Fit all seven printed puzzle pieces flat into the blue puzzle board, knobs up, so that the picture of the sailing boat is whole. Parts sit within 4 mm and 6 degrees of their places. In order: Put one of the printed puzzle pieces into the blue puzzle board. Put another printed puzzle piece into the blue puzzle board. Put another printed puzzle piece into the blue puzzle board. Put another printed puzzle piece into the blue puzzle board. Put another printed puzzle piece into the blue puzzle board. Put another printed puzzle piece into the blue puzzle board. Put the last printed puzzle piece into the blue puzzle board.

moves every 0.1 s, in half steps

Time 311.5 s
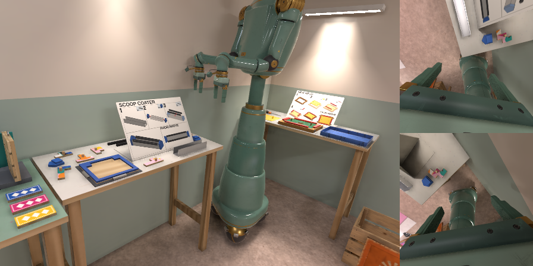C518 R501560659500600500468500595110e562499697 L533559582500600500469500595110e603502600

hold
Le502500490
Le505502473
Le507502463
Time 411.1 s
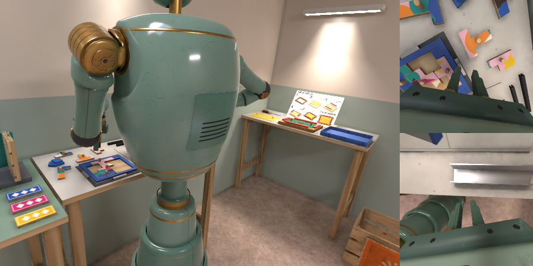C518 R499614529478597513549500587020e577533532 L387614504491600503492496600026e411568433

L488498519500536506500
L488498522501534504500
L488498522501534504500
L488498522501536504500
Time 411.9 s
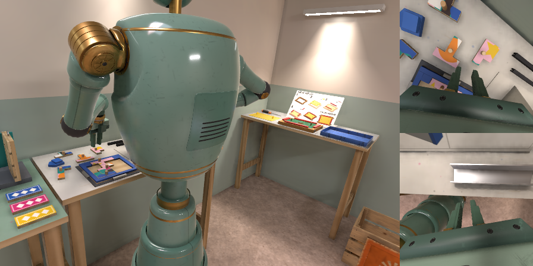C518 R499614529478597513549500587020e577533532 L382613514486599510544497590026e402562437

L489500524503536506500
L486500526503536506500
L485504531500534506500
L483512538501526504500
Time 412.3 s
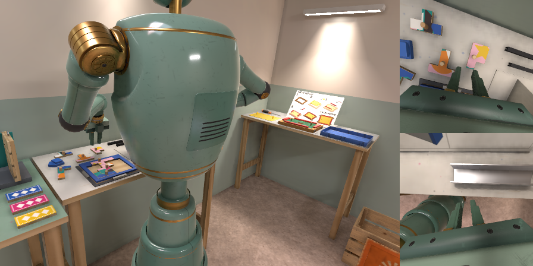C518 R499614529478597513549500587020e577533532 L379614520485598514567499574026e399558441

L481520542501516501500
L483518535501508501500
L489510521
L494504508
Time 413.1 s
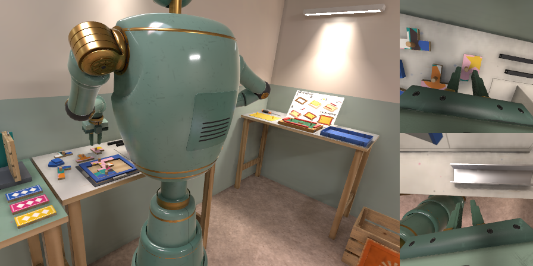C518 R499614529478597513549500587020e577533532 L375618527485598515573500569026e400551449

L501502499500500500495
L501504499
L501508501
L500510503
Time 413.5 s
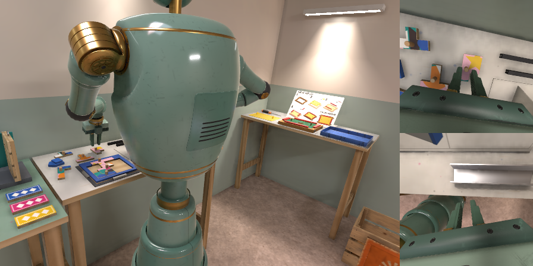C518 R499614529478597513549500587020e577533532 L375619527485598515573500569021e400551450

L499514501
L500516500
L500516500
L500514500
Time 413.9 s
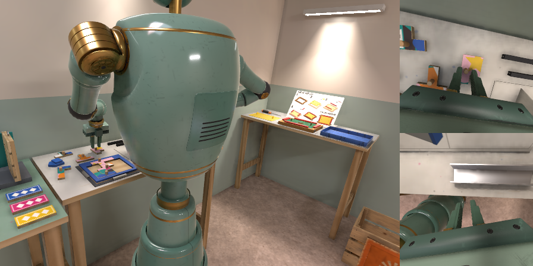C518 R499614529478597513549500587020e577533532 L375622527485598515573500569021e401550451

L500514500
L500512500
L500508500
L500504500
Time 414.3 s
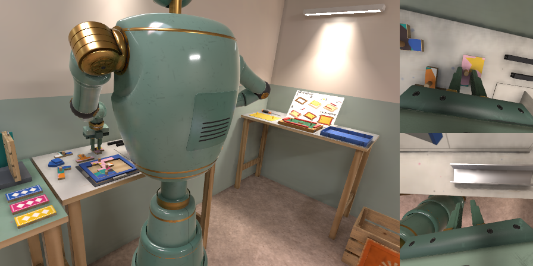C518 R499614529478597513549500587020e577533532 L375625528485598515573500569021e402550453

L500502500
hold
hold
L500500500500500500479
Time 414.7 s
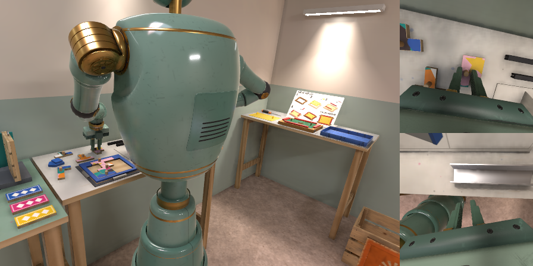C518 R499614529478597513549500587020e577533532 L375625528485598515573500569021e402550453

hold
L501498499
hold
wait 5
L500498500
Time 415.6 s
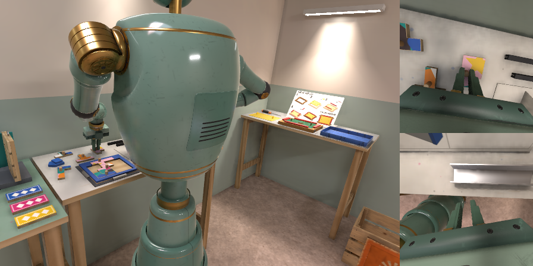C518 R499614529478597513549500587020e577533532 L375625527485598515573500569011e402550453

L500496500
L500494500
L499492499
L499490499
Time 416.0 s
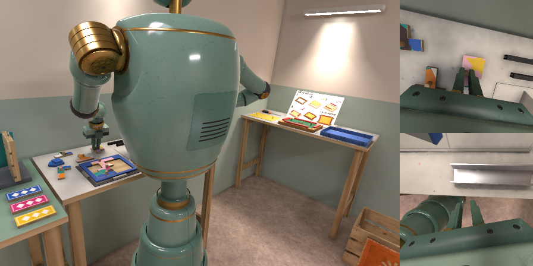C518 R499614529478597513549500587020e577533532 L375624528485598515573500569011e402550452

L501486499
L501482499
L500470500
L502458496
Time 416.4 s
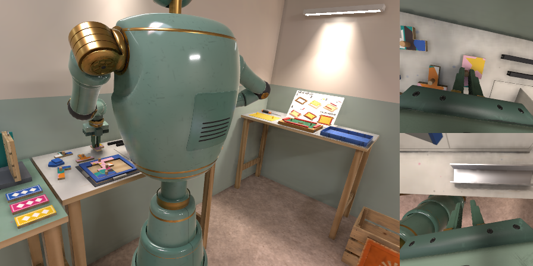C518 R499614529478597513549500587020e577533532 L375620528485598516573500569011e401551450

L507456478
L514466457e482532446
L519480444
L522492439499502499500
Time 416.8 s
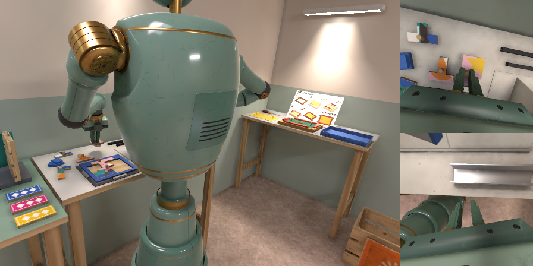C518 R499614529478597513549500587020e577533532 L378613520485598516573500569011e398557440

L522498436
L524500434
L524500434
L524500434
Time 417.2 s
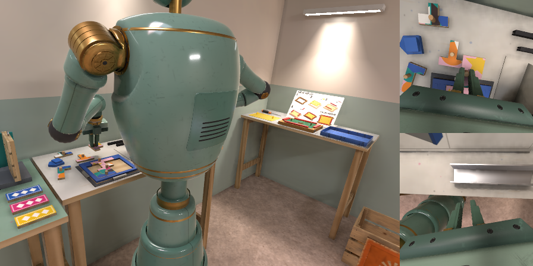C518 R499614529478597513549500587020e577533532 L382612506485598516573500568011e397564426

L524498434499502499500
L524498434
L522500436
L524500437e500508441
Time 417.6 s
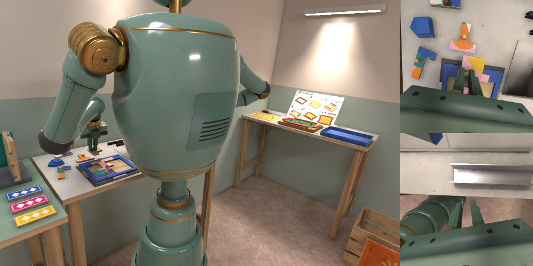C518 R499614529478597513549500587020e577533532 L387611492486598516574500568011e398568412

L524500437
L522502436
L522506439499502499500
L521512443
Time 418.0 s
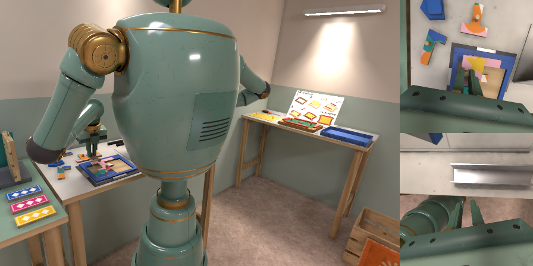C518 R499614529478597513549500587020e577533532 L392612479486598516574500567011e399569399

L513528461
L505540482
L502534496
L501522499
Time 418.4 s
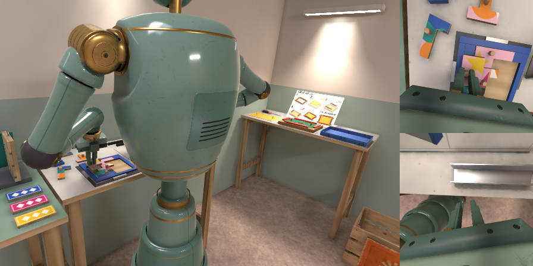C518 R499614529478597513549500587020e577533532 L394618474486598515574500567011e400569393

hold
L500502500
L500500500
hold
hold
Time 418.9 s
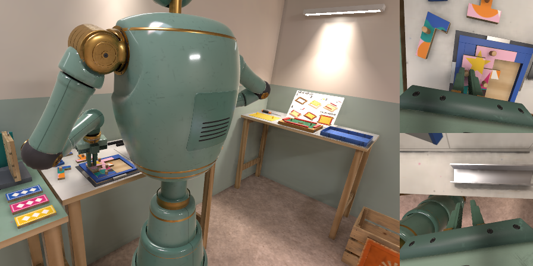C518 R499614529478597513549500587020e577533532 L394620474486598516574500567011e400570393

L500502500
L501504501
L501504501
L501504501
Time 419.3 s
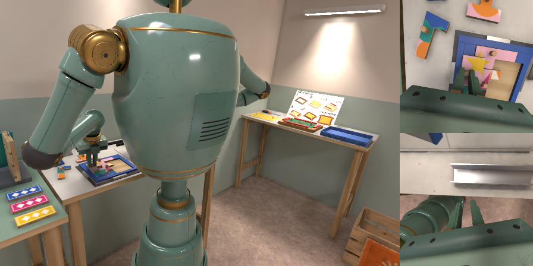C518 R499614529478597513549500587020e577533532 L394621474486598515574500567011e400570393

L501504501500502500500
hold
L500502500
L501504499
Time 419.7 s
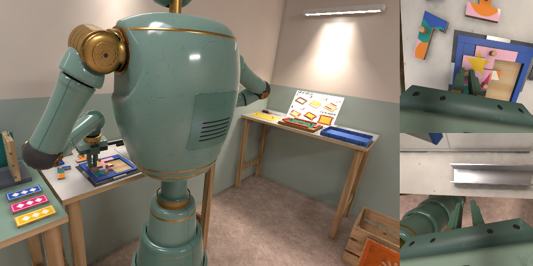C518 R499614529478597513549500587020e577533532 L394621474487598516575500566011e401570393

L500500500
hold
L500498500
hold
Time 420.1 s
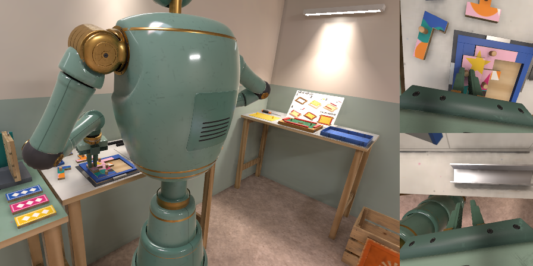C518 R499614529478597513549500587020e577533532 L394621474487598516575500566011e401570393

hold
hold
hold
L500500497
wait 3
L501500499500498500500
L500500497
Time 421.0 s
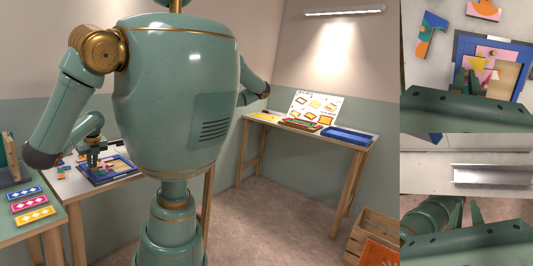C518 R499614529478597513549500587020e577533532 L394621474486598515575500567011e401570393

hold
L500502500
L500504500
L500504500
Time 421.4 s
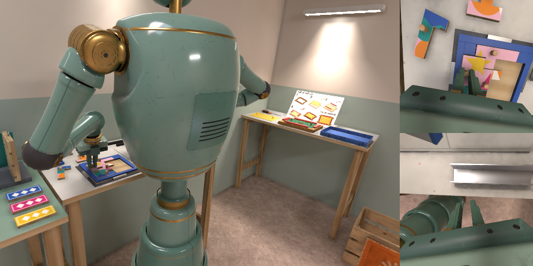C518 R499614529478597513549500587020e577533532 L394622474486598516574500567011e401570393

hold
L500502500
L500504500
hold
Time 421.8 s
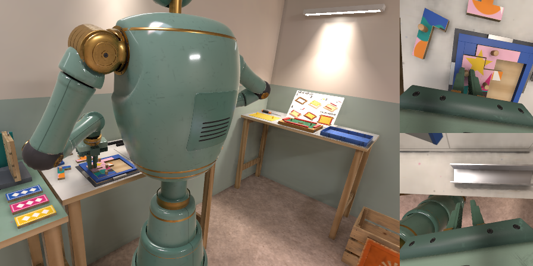C518 R499614529478597513549500587020e577533532 L394623474486598515574500567011e401570393

L500502500
L500502500
L500502500
L500502500
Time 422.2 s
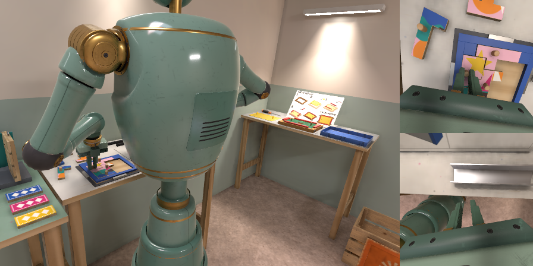C518 R499614529478597513549500587020e577533532 L394623474486598515574500567011e401570393

L500504500
hold
L500500500
hold
hold
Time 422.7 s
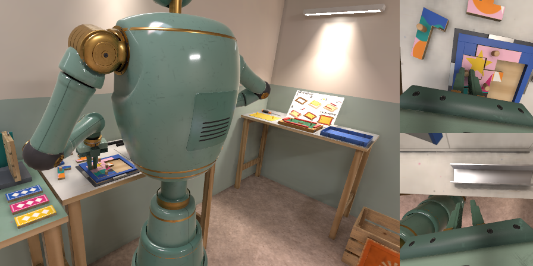C518 R499614529478597513549500587020e577533532 L394623474486598516574500567011e401570393

hold
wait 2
L501500499500500500514
L501500499500500500509
hold
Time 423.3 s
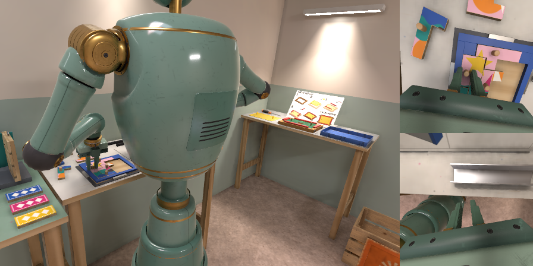C518 R499614529478597513549500587020e577533532 L394623474486598515574500567020e401570393

hold
L499498499
L499494499
L500490500500500500506
L500486500
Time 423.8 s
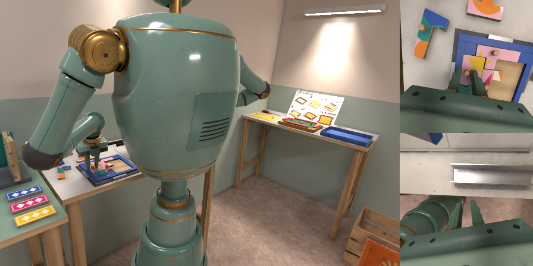C518 R499614529478597513549500587020e577533532 L394622474486598516574500567026e401570393

L499480501
L493468504
L484458509501498501500
L465466524501496501500
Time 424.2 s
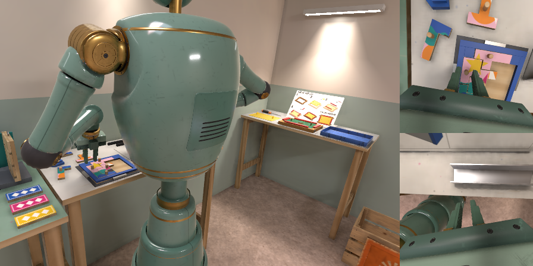C518 R499614529478597513549500587020e577533532 L392615475485598516574500568026e400569394

L445482537501496501500
L436492546501494501500
L434496547501494501500
L435496544501494501500
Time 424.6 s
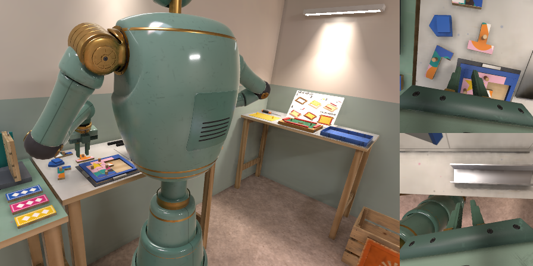C518 R499614529478597513549500587020e577533532 L378613485484597516571500570026e395567403

L435498544503494503500
L435498544503492503500
L435498544503494503500
L433498545503494503500
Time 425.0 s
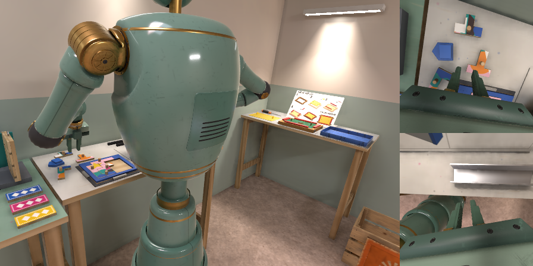C518 R499614529478597513549500587020e577533532 L364613495482597516567500574026e391563414

L432498544501494504500
L435500544503494503500
L437504544503494503500
L446512539
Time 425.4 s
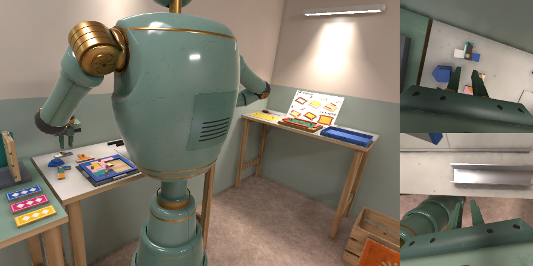C518 R499614529478597513549500587020e577533532 L350614504480597516564500577026e388557427

L455518531
L469518520
L481512512
L490506504
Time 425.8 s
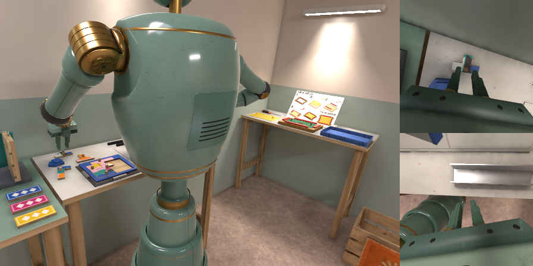C518 R499614529478597513549500587020e577533532 L344617508480597516564500577026e388552436

hold
hold
hold
L500502500500500500495
L500504503
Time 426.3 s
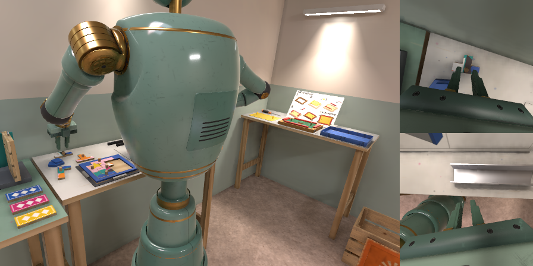C518 R499614529478597513549500587020e577533532 L344618508480596517564500577021e388551436

L500508503
L499512501
L499516501
L499516501
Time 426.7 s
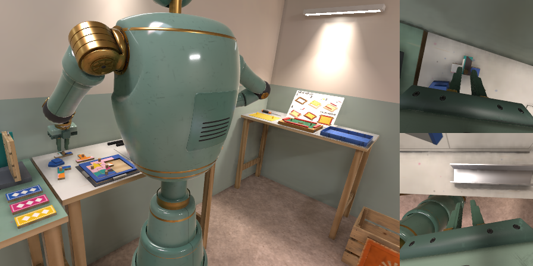C518 R499614529478597513549500587020e577533532 L343620509480597516564500577021e388551438

L499518501500498500500
L500518500
L500516500
L500512500
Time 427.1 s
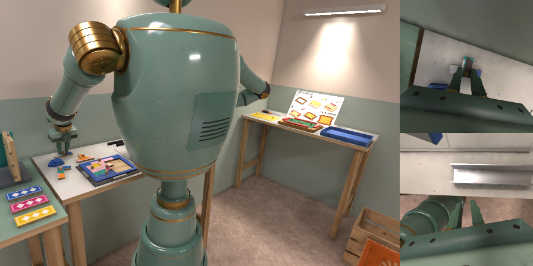C518 R499614529478597513549500587020e577533532 L343624509480597516563501577021e389550441

L500508500
L500506500
hold
hold
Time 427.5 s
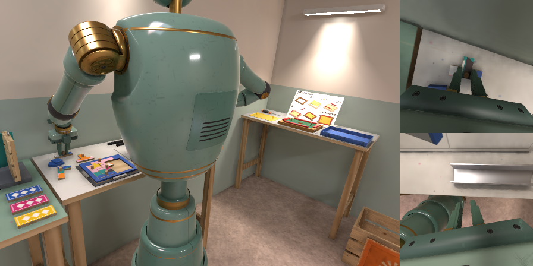C518 R499614529478597513549500587020e577533532 L343626509479597516563500577021e390549442

hold
L501500499500500500480
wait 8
L500498500
hold
